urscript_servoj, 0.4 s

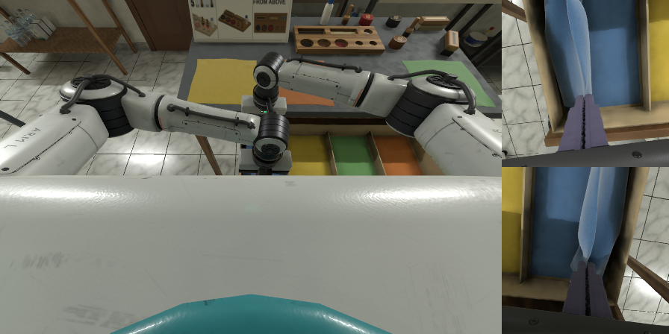R joints 71 14 -89 75 75 -79 -118, 495 -28 737, 0 6 -100, 1 100 6, 2. L joints 71 6 -99 102 70 -87 99, 315 -26 737, 0 6 -100, 0 -100 -6, 2. Torso joints 315. Base. Head 0 66. Camera 130 0 1260, 41 0 -91, 0 -100 0
servoj([1.2394, 0.2452, -1.5450, 1.3145, 1.3003, -1.3838, -2.0546]) # right
rq_move(250) # right
servoj([1.2451, 0.1111, -1.7341, 1.7890, 1.2183, -1.5114, 1.7203]) # left
rq_move(251) # left
set_torso([0.315])
set_base([0.000, 0.000, 0.0000])
set_head([0.0007, 1.1503])

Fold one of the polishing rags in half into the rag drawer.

servoj([1.1992, 0.3147, -1.5395, 1.3354, 1.2942, -1.3286, -2.1020]) # right
rq_move(253) # right
servoj([1.2125, 0.0054, -1.7592, 1.6606, 1.2019, -1.5181, 1.7152]) # left
rq_move(255) # left
set_base([0.000, 0.000, 0.0002])
